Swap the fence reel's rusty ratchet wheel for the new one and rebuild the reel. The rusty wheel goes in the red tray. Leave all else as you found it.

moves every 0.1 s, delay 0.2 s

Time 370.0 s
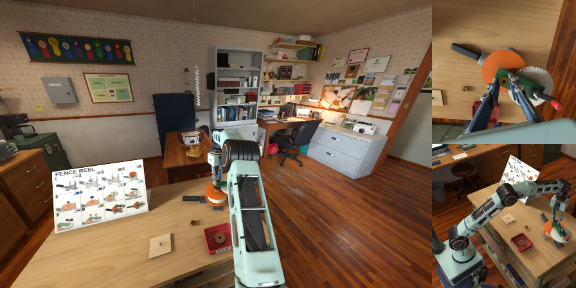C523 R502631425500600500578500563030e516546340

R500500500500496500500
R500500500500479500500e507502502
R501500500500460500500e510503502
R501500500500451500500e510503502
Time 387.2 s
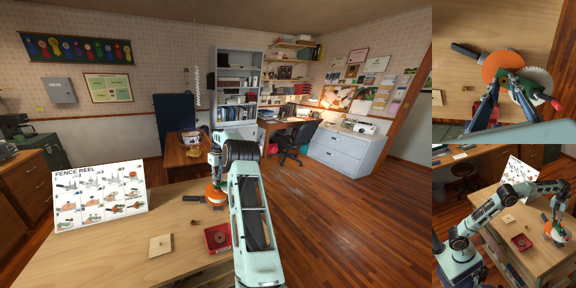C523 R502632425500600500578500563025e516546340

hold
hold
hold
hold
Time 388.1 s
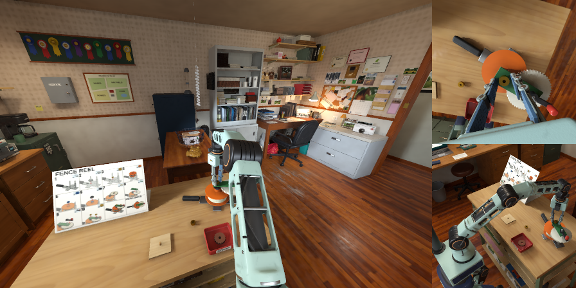C523 R502632425500600500562500578038e518547340

R499500500500449500500
R500500500500449500500
R500500500500449500500
R500500500500449500500e511505503
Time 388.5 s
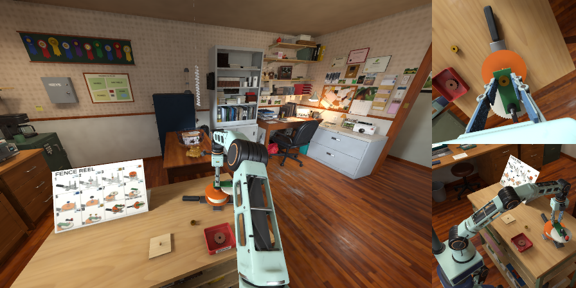C523 R502632425500600500491500600038e521547341

R500500500500449500500e512505503
R501500500500449500500
R500500500500449500500
R500501500499449500500
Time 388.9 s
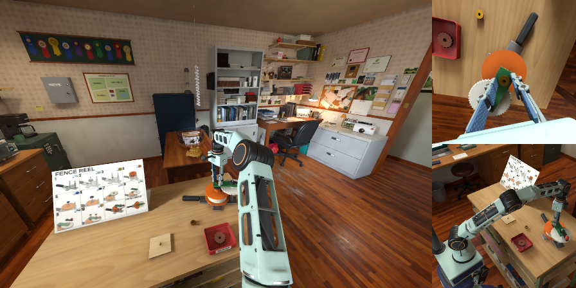C523 R502631425500600500424500565038e526549341

R500500500499449500500
R500500500500449500500
R500500500500449500500e510505502
R500501500500449500500e511506503
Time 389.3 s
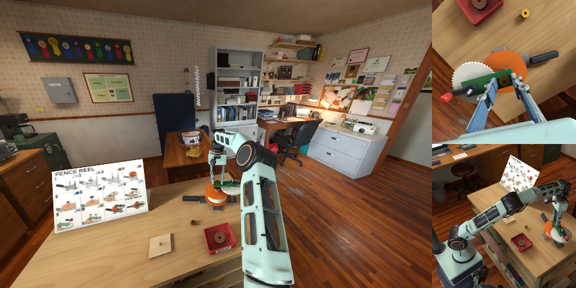C523 R502632425500600500400500494038e529551342

R500501500500449500500e509506502
R500500500500449500500
R500499500500449500500
R500500500500449500500
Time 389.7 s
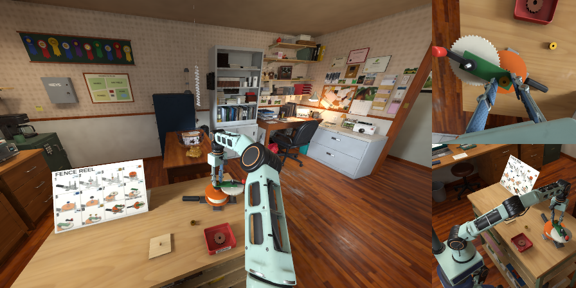C523 R502632425500600500432500426038e533553343

R500501499500449500500
R500500500500449500500
R499500500500449500500e507508503
R499500501500448500500e507509503
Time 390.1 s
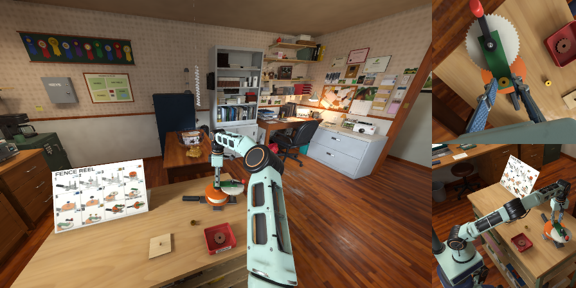C523 R502632425500600500502500400038e535555344

R500500500500449500500e506508503
R500500500500450500500e505506502
R500500500500449500500e505506502
R500500501500449500500e505506502
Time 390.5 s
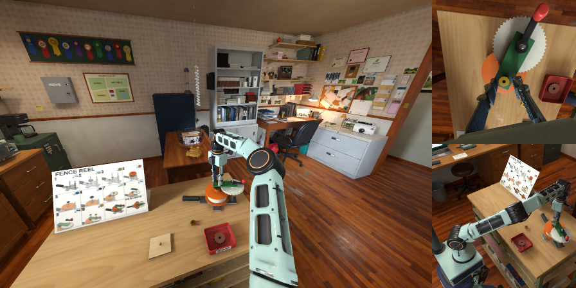C523 R502631425500600500571500430038e538558345

R500500500500449500500e504507502
R500501500500452500500e504506502
R500500500500470500500e502504501
R500499500500489500500
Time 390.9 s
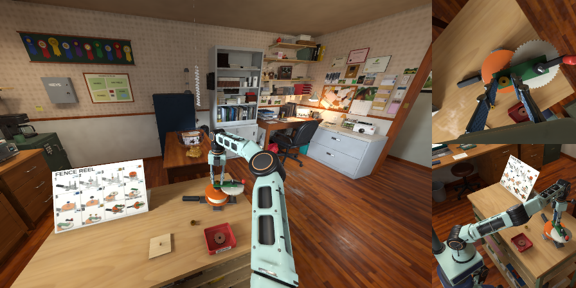C523 R502632425500600500600500498038e540561346

hold
R499500500
R499500500500501500476
hold
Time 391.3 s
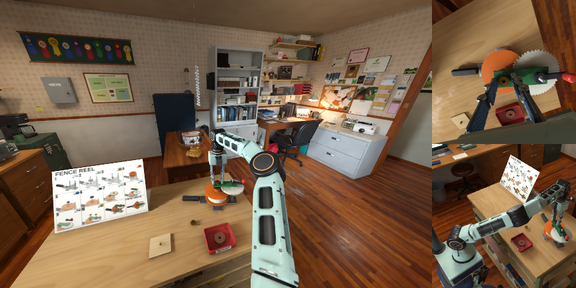C523 R502631425500600500599500516038e540562346

hold
R500500500
hold
hold
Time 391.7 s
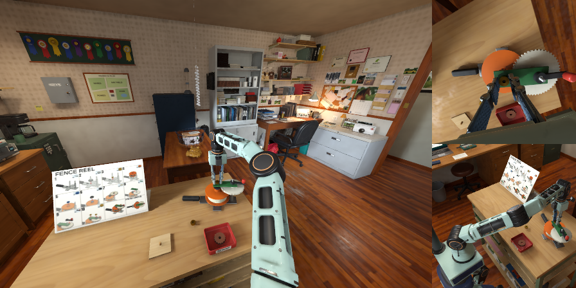C523 R502631426500600500599500516026e540562346

hold
hold
R500500500500521500500
R500500500500539500500
R500500500500529500500
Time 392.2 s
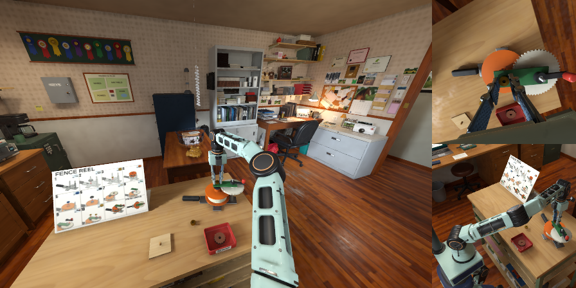C523 R502631426500600500599500512025e540562346

R500500500500511500500
hold
hold
R500500500500521500500
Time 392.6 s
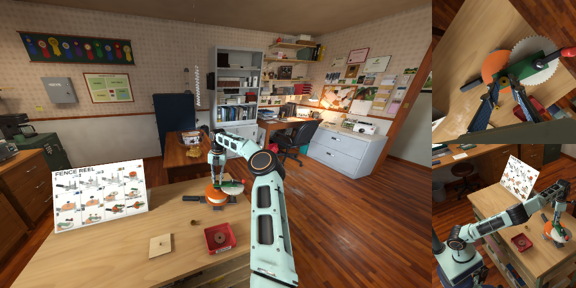C523 R502632426500600500597500477025e539560346

R500501500500539500500
R500501500500529500500e500498499
hold
hold
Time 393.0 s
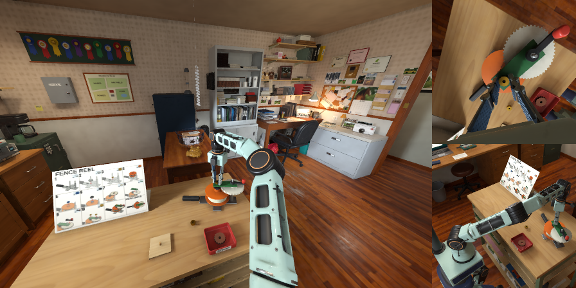C523 R502632426500600500583500444025e538559346

hold
R500501500500521500500
R500501500500539500500
R500501500500529500500
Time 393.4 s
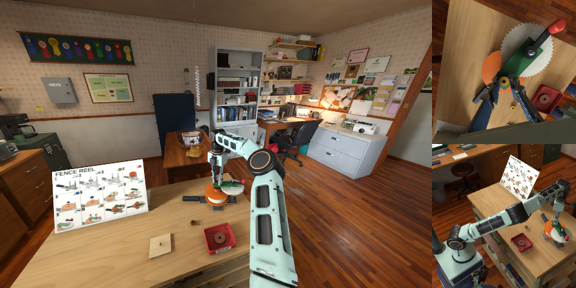C523 R502632426500600500580500440025e538559346

hold
hold
R500501500500500500500
R500501500500504500500
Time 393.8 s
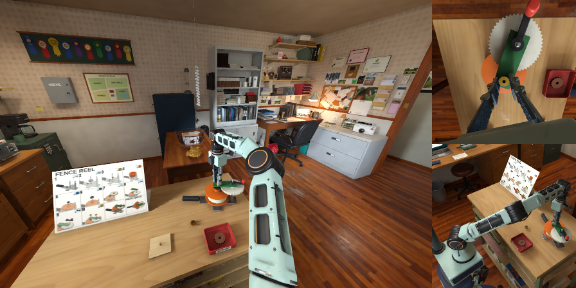C523 R502632426500600500555500416025e537558345

R500501500500521500500
R500501500500536500500e499497498
R500501500500528500500
hold
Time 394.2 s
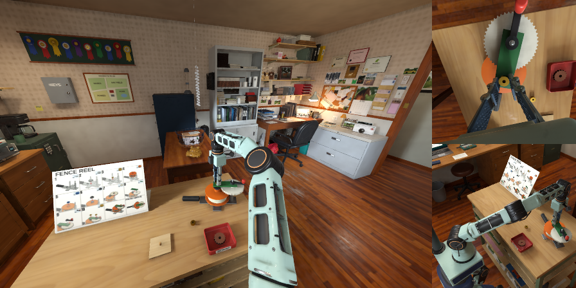C523 R502632426500600500536500407025e536557345

hold
hold
R500501500500521500500
R500501500500539500500
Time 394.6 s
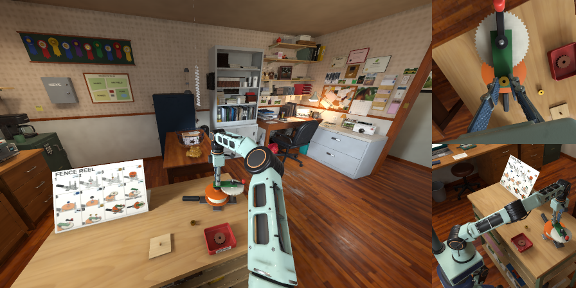C523 R502632426500600500519500402025e536557345

R500501500500529500500
hold
R500501500500502500500
hold
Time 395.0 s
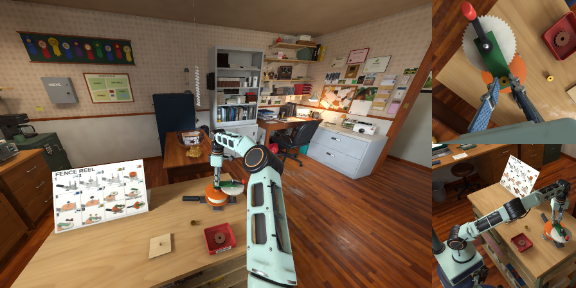C523 R502632426500600500481500402025e535555344

hold
R500501500500520500500
R500501500500538500500
R500501500500529499500e498499499
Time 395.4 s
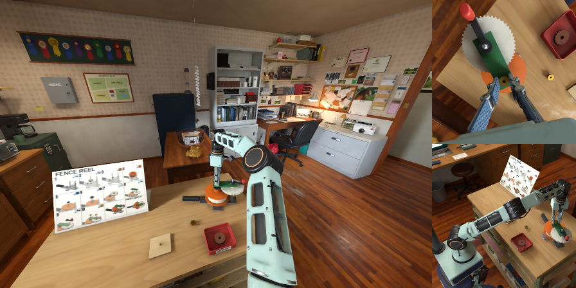C523 R502632426500600500477500403025e534555344

Re500501500
R500501500500502500500
hold
R500501500500504500500
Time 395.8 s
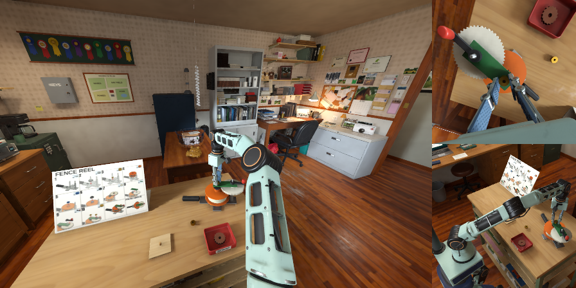C523 R502632426500600500446500416025e533554344

R500501500500521500500
R500501500500537500500
R500501500500529500500
R500501500500512500500
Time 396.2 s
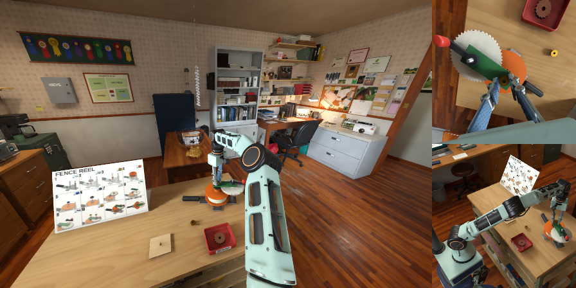C523 R502632426500600500430500429026e533554344

hold
hold
R500500500500515500500
R500500500500527500500
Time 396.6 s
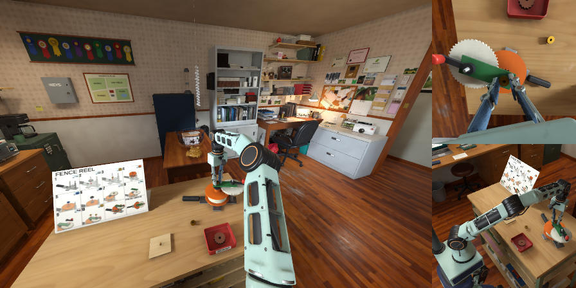C523 R502632425500600500418500442026e532553343

R500500500500520500500
R500500500500507500500
hold
hold
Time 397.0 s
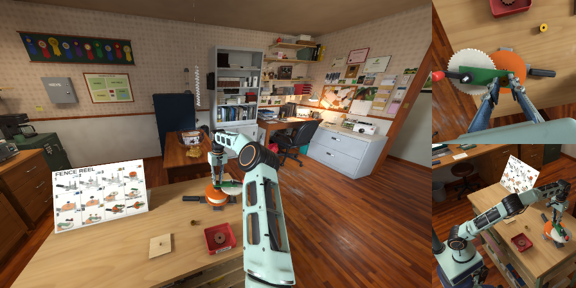C523 R502632425500600500406500466024e530552343

R500499501
hold
R500498501
R500497500
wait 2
R500498500
